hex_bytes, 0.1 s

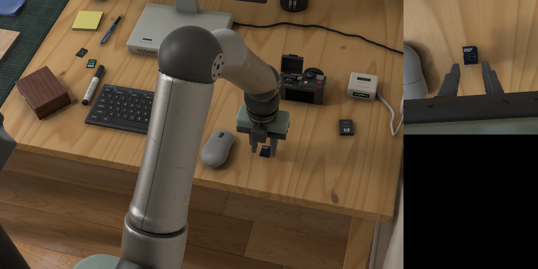R 33 1163 882, 0 100 0, 96 0 -29, 34. Camera 1934, -8 78 62, 100 10 0

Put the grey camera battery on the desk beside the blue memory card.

8067FA7F3800800800B1C
